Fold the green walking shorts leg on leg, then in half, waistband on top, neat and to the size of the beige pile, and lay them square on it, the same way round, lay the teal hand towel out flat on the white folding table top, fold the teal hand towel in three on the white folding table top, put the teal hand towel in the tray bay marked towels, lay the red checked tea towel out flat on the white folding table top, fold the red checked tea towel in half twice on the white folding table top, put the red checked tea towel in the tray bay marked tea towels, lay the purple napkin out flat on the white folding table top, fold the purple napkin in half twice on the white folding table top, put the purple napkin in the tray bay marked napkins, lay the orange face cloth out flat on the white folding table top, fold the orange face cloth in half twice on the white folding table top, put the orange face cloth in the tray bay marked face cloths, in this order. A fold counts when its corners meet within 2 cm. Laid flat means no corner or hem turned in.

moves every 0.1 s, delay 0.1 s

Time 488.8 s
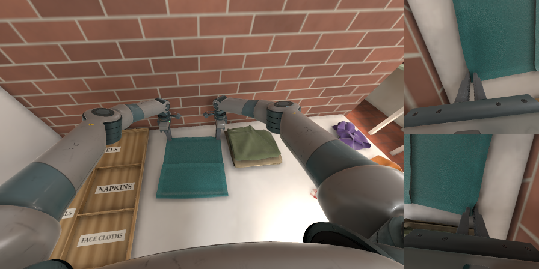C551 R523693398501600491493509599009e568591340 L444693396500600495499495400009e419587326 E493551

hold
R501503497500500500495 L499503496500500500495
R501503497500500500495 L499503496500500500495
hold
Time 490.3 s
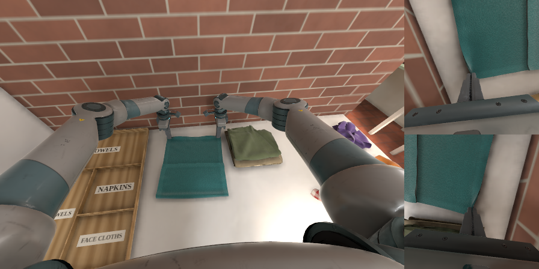C551 R523688396500600492493508599003e572587340 L445687393500600495499495400003e414582326 E493551

R501459479503500500500 L501459478503500500500e466467497
R500459471503500500500 L500459471503500500500e462465494
R499460464504501501500 L500461463504500500500e459464491
R499462457504501501500 L501463456504499500500e459465488
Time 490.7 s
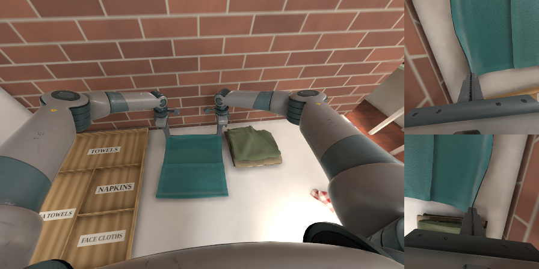C551 R523674389500600496493504600003e586578340 L445674386500600500499500400003e399568325 E493551

R499466451505501501500 L501467450504499499500e460468486
R500469447506501500500 L502471447505499499500
R501475444506501500500 L501475445505500499500
R502480444506501500500e527490490 L502479443506500500500
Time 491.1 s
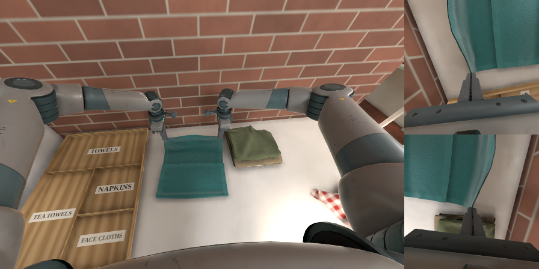C551 R523665376500600502494498600003e595573338 L445665373500600505500505400003e389559321 E493551

R503486442506501501500e524494490 L501484442506500500500
R503490441507501501500 L500489440506499500500
R502493440507501500500 L500493441506499500500
R500495440507501500500 L501495441506499500500
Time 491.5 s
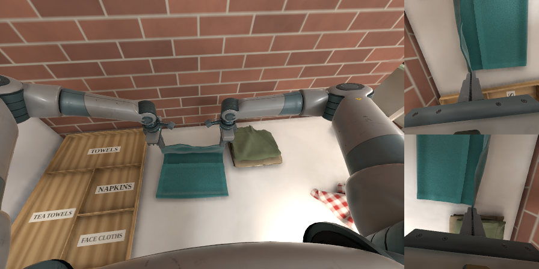C551 R524660356499599511495489599003e605571334 L445660353499599513501513401003e376553314 E493551

R499499440507501500500 L501499441506499500500
R500504441507501500500 L501504441506499499500
R500510441507501501500 L501510442506499499500e489519490
R501516442507501501500 L502515443506500500500e492526492
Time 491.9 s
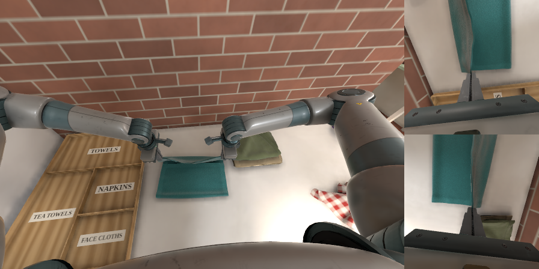C551 R524661338499598519496481598003e607576332 L446661335500598520502520402003e371557310 E493551

R501522444507501501500 L502520445506500500500e496533493
R501525448506501500500 L502523448506500500500e498538493
R501530453506500500500 L501528452505499500500
R501533460505500500500 L501532457504499500500
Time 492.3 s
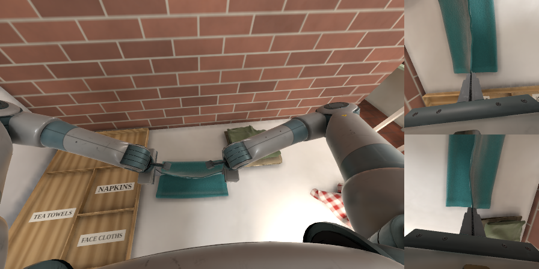C551 R524669322499597525497475597003e604588330 L446668319499596526502526404003e370568308 E493551

R501533468505500500500 L501534465504500500500
R501532476e492531489 L502534474503500500500
R501531481503501500500e494525490 L501533481e499539486
R501530486 L499531486502500500500e495537481
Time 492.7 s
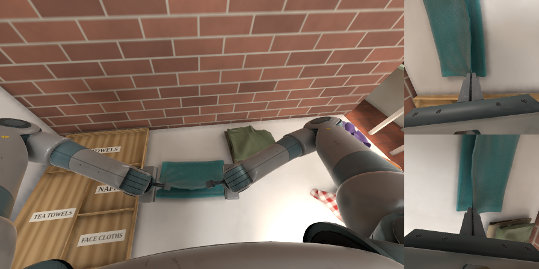C551 R525678314499596529497471596003e602597327 L446677311499596529502529404003e370579306 E493551

R501525489 L498526490e494531482
R500519493501500500500 L497520494
R500511496 L498512496
R500506498
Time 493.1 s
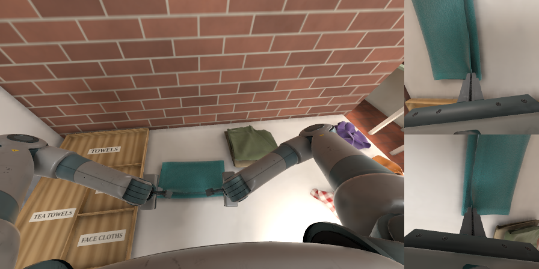C551 R525686311500595530498470595003e600603325 L446686308499595531502531405003e370589301 E493551

L500502499
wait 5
L501499500
hold
hold
R501498496501500500515 L501499495500500500512
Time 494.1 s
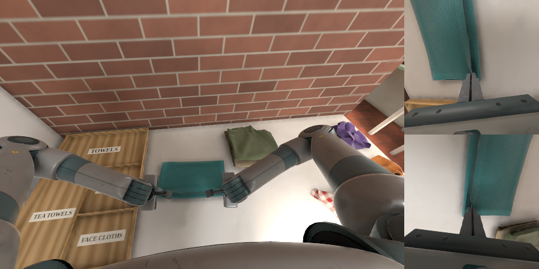C551 R525687311499595530498470595003e600604324 L446687308499595531502531405003e369590300 E493551

R501497492500500500533 L500497491500500500533
R500494486496500500500 L500495485496500500500
R500491484491500500500 L500491484492500500500
R500484491487500500500 L500485491487500500500
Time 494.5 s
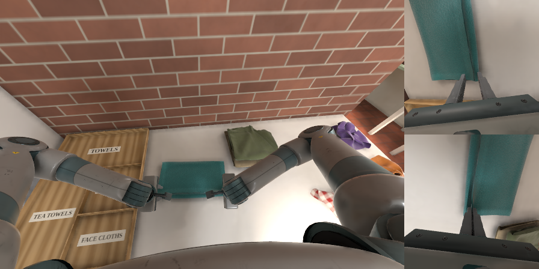C551 R525686308499596529498471596003e600604324 L446686305499596529502529404036e369590300 E493551

R500477502484500500500 L500480502483500500500
R500473511484500500500 L500477511484500500500
R499473516486500500500 L501477516486500499500
R499480513 L502482513491500499500
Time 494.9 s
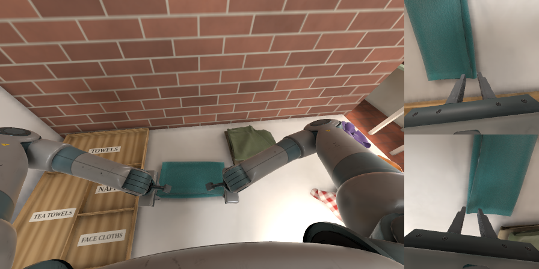C551 R525681308500599515497485599036e603597327 L445681305499599515502515401036e369582303 E493551

R499488507495500500500 L501489507
Le502490504
hold
hold
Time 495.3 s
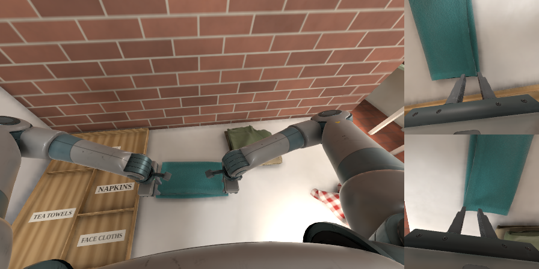C551 R525676311500600507497493600036e604590329 L446677309500600507502507400036e369575306 E493551

hold
R500507497502500500507 L502506496502500500506
R499514495504499500517 L504514493503500500517
R499523493506498500500 L506522490506501500500
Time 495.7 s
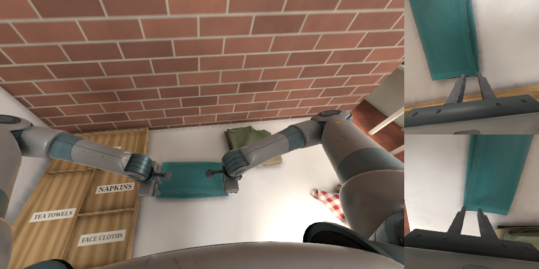C551 R525677311500600508497492600053e604592328 L446678308500600508502508400036e369577306 E493551

R498527493507497501500e493521494 L507526490507501500518
R499528494506497501500 L506526493506501500500
R499525496 L504524496505501500500
R499522497 L503522499
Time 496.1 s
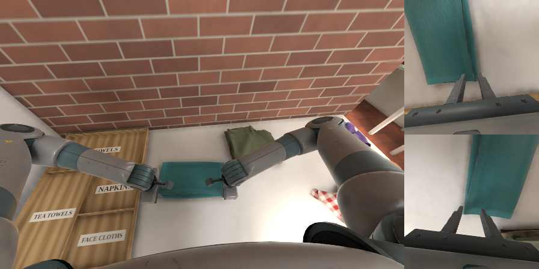C551 R524685310499599514495486599053e602598326 L448686306500599514501514401054e371585304 E493551

R500519498501500500504 L501520499
R500515499501500500500 L500515500
R500511499 L499511499500500500500
R500506500501500500497
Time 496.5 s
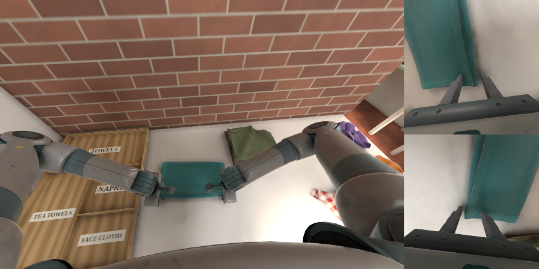C551 R524691309499599515494485599057e602601325 L448691306500599516501516401054e372589303 E493551

L500503499
hold
R500501499
hold
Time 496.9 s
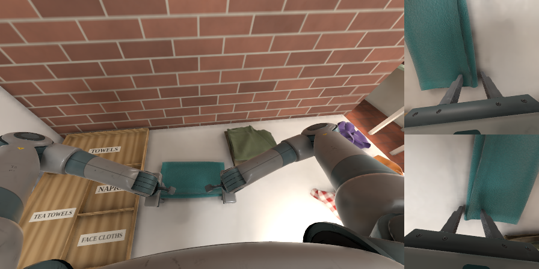C551 R524692310499599516494484599054e601602325 L448692306500599516501516401054e372589304 E493551

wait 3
R500501500500500500493 L500502500500500500493
R500501501500500500485 L500501501501500500485
R500501502 L500501503
R500501502501500500490 L500501502501500500490
R500501503501500500490 L500501503501500500500
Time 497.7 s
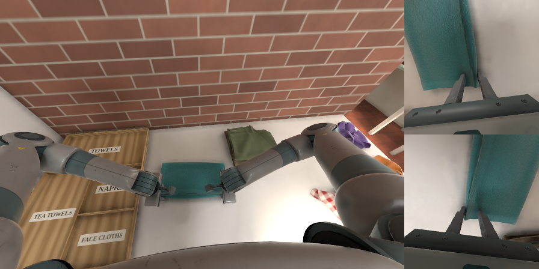C551 R524692310499599517494483598030e601602325 L448692307500599517501517401030e372589304 E493551

R500502502501500500493 L499501503501500500493
R500502503501500500500 L499501503
R500502503501500500490 L499502503501500500492
R500502504501500500500 L498502504
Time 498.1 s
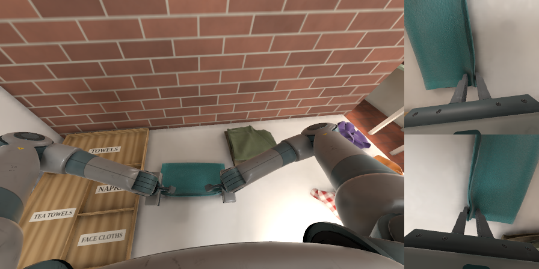C551 R524692311499598518494482598024e601602325 L448692308500598518501518402023e372589304 E493551

R500503505501500500492 L498502504501499500491
R500503505501500500500 L498502505
R501504505501500500494 L498503505501500501494e502499503
R501504505502500500494 L499503505501500501495e503499503
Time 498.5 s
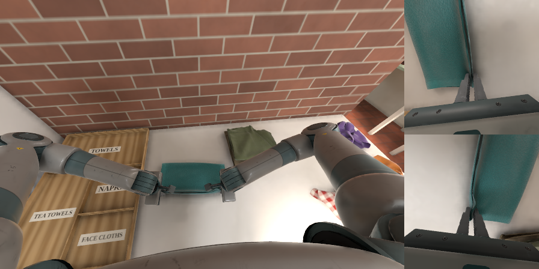C551 R523691313498598519494481598009e601602326 L448692310501598519501519402009e372589304 E493551

R501505504 L499503505501500501500e503499503
L499503504501500501495e502500502
R501506503 L499503503501500500495
hold
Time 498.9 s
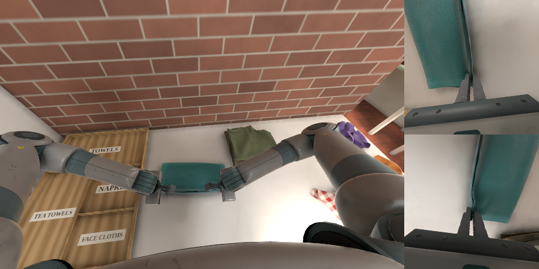C551 R523691313498598520494480598009e601602326 L448692311500598521501521402009e372589305 E493551

hold
hold
hold
hold
R502500504 L499497502500499501500
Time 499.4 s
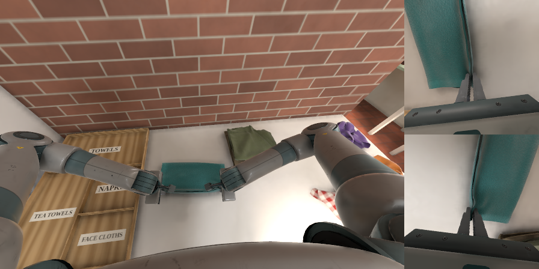C551 R523691314498598520494479598009e601602326 L448692311501598521501521402009e372589305 E493551

R502493506500501499500 L499491504
R502484511500502499500 L500482509500498501500
R501475513 L501474512
R499468515501502500500e500477511 L500467515
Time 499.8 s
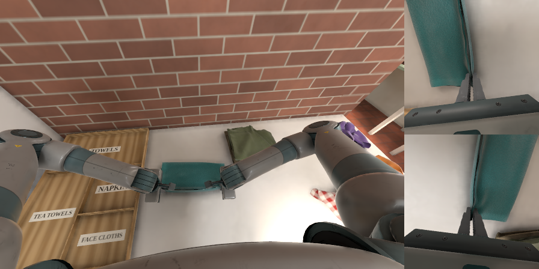C551 R523689315498598520495480598008e602600326 L448689312500598521502521402008e372587304 E493551

R498463515502503500500 L500463517501499500500
R498460518503503500500 L499460520503500500500
R498458522505503500500 L499458525505501500500e496466507
R498455526506503499500 L498455530506502500500
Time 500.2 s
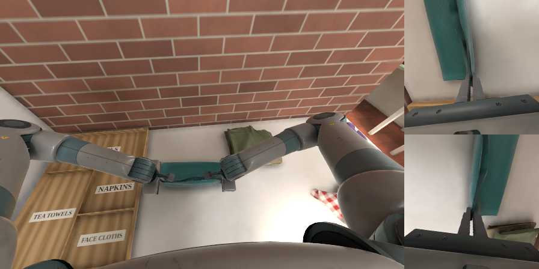C551 R523678320499598522498478597008e602593329 L448678318500597523502523403008e371580306 E493551

R497452528506503500500 L497453533506502500500
R497449529506503500500 L496451535506502500500
R497447529506502500500e499463513 L495449538506502501500
R498447528506502500500e498462511 L494449539507503501500
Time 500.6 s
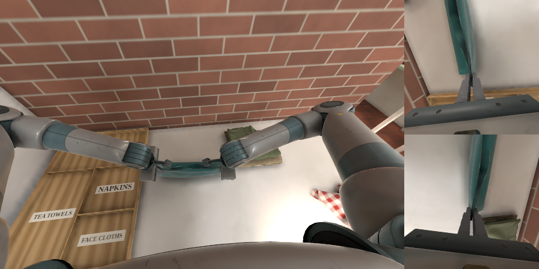C551 R522663329500596528500472596008e602584332 L447663328501596528500528404008e369568307 E493551

R498449527507503499500e497463512 L495450538507503500500
R498449525508504499500 L495449536508503500500
R496450522509504499500 L494448533509504500500e490463492
R494449520510505499500 L493446531511505500500e488464489
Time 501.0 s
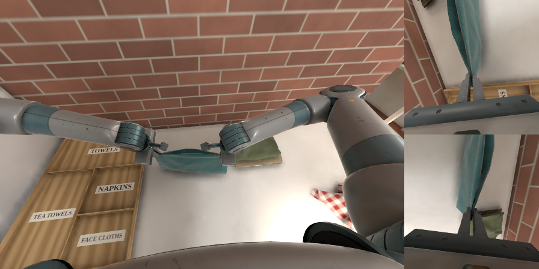C551 R521647338501594535503465594008e601573336 L445648340501594535497535406008e366555307 E493551

R493450517510505499500 L492447530511505500500
R492455513509505499500 L492454525510504499500
R494463509508504499500 L493463519508503499500
R496476505 L496476512
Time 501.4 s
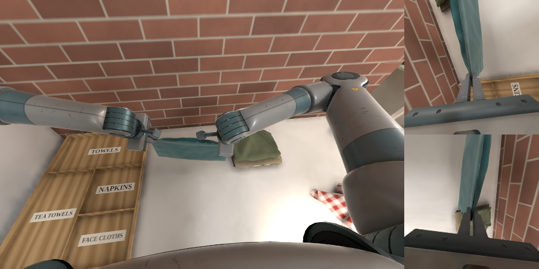C551 R519632344504590544508455589008e596563340 L443632350504589545493545411007e362544302 E493551

L498486506
R500495501 L500494502
L501497500501501501500
hold
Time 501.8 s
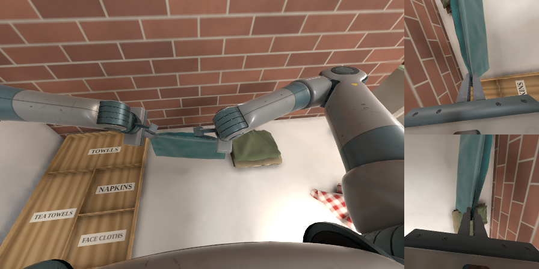C551 R518629344504589546509453588008e594561340 L442629351505588547492547412007e361543301 E493551

hold
hold
hold
L500499499
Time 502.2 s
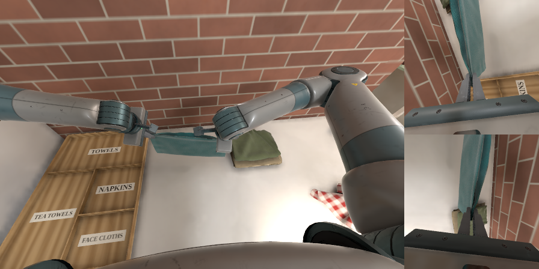C551 R518629344504588546509453588008e594561340 L442629351504588547491547412007e361543301 E493551

hold
hold
hold
hold
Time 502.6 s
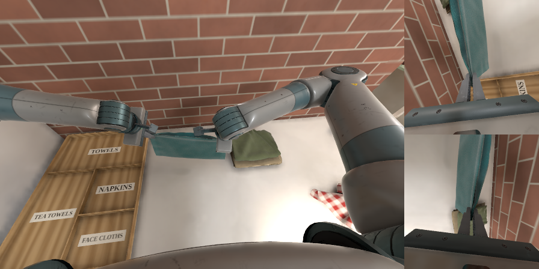C551 R518629344504588546508453588008e594561340 L442629351504588547491547412007e361543301 E493551

hold
hold
hold
hold
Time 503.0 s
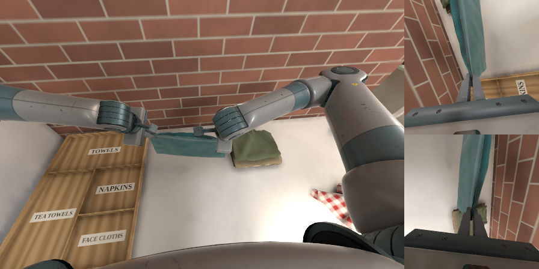C551 R518629344504588546508453588008e594561340 L442629351504588547491547412007e361543301 E493551

hold
hold
hold
hold
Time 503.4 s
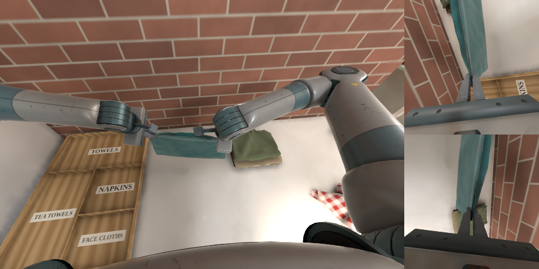C551 R518629344504588546508453588008e594561340 L442629351504588547491547412007e361543301 E493551

hold
hold
hold
hold
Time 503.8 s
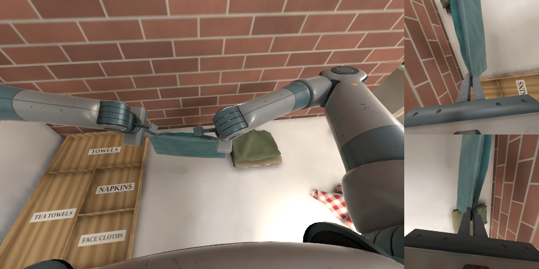C551 R518629344504588546509453588008e594561340 L442629351504588547491547412007e361543301 E493551

hold
hold
B501501502
B504506512
B508514528
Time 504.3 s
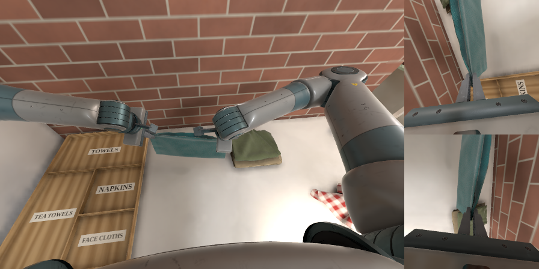C551 R518629344504588546509453588008e594561341 L442629352504588547491547412007e361543301 E493551

B513523545
B516530557
B517532561
B516530558
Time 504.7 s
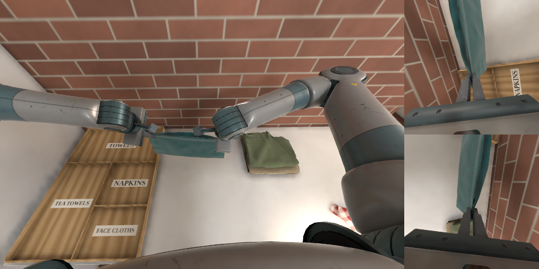C551 R517629345504588546509453588008e592561341 L441629352504588547491547412007e359543301 E493551

B513525548
B508516532
L506497497500499501500
hold
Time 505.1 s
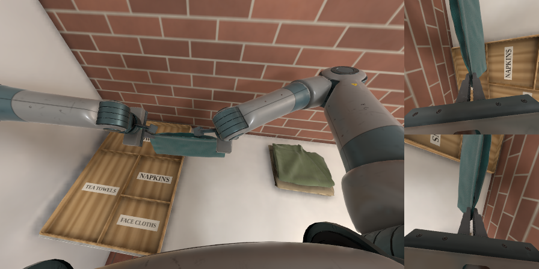C551 R519629344505588546509453588008e597561340 L444629351505588547491547412007e364543300 E494551

L505498499
hold
R496499500
L495500500500499499500
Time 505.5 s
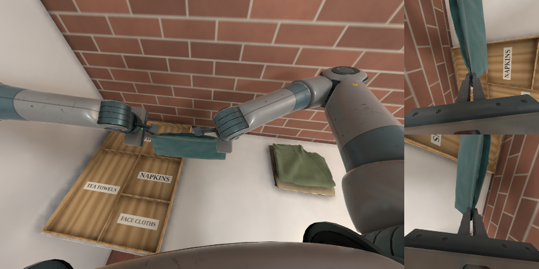C551 R518629345504588547509453588008e593561341 L442628351504588547491547412007e360543301 E493551

hold
hold
hold
hold
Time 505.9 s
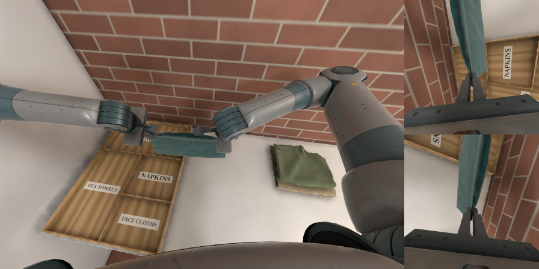C551 R518629344505588547509453588008e595561340 L442629351505588547492547412007e361543301 E493551

hold
hold
hold
hold
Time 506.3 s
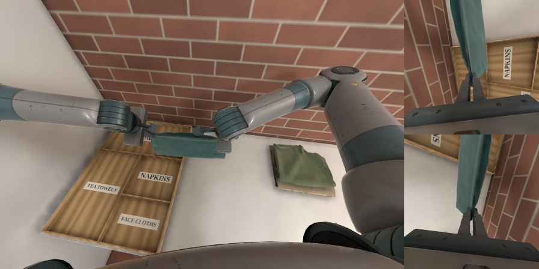C551 R518629344504588547509453588008e594561340 L442629352504588547492547412007e361543301 E493551

hold
hold
hold
hold
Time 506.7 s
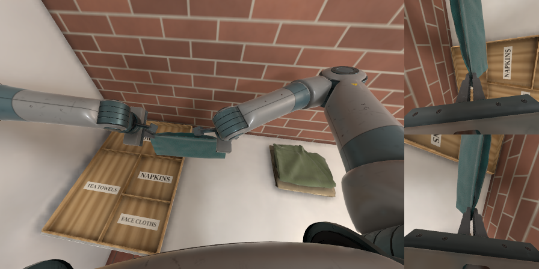C551 R518629344504588547509453588008e594561340 L442629352504588547492547412007e361543301 E493551

hold
hold
hold
hold
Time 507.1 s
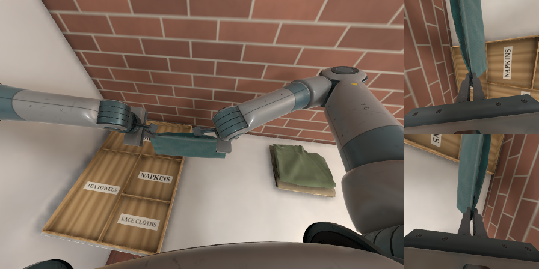C551 R518629344504588547509453588008e594561340 L442629352504588547492547412007e361543301 E493551

hold
R491499506501500500500 L492500507501500500500
R480499515 L481500517
R467501526502500499500 L468501528502500500500
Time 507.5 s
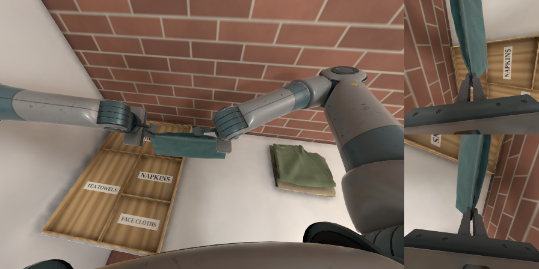C551 R517629345504588547509453588008e592561341 L441629353504588547491547412007e360543300 E493551

R457502534503500499500 L458501536503500500500
R452501539504500499500 L453501541
R450499540 L451501543504500499500
R451499541504500500500 L451500543504501499500e485501481
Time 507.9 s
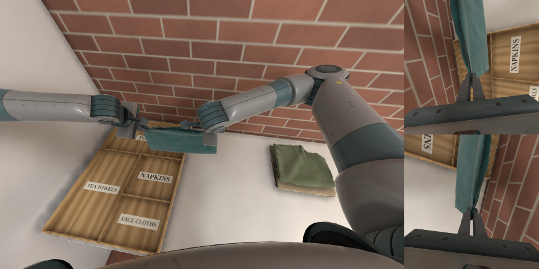C551 R506629354505587548509451587008e583562344 L431630362504587549491549413007e355543294 E493551

R454499540504501500500 L452500542504501499500e488501484
R460501535504501500500 L457500536e492500489
R467502527 L466500529503500500500e495501493
R479501517 L478499518
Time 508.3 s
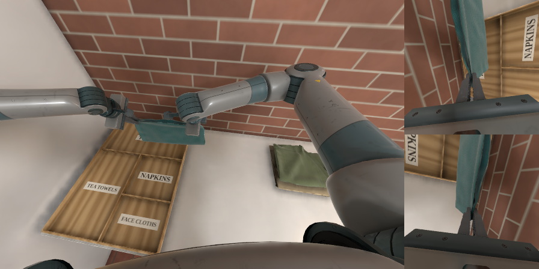C551 R490630368507586551510448585008e568562347 L415630377506586551490551415007e351543288 E493551

R490500509 L489498509
R497499503 L497498503
hold
hold
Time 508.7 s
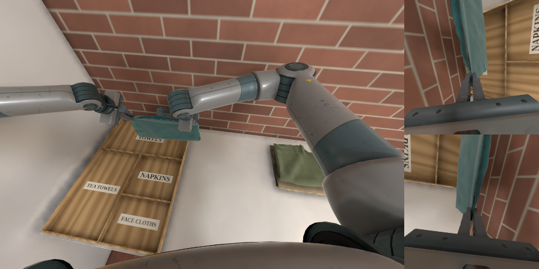C551 R486630371507585552510448585008e565562347 L410630380506585552490552415007e351543287 E493551

hold
hold
hold
hold
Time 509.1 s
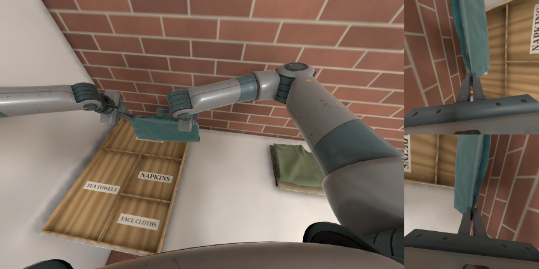C551 R486630371506585552510448585008e565562347 L410630380506585552490553416007e350543287 E493551

hold
hold
hold
hold
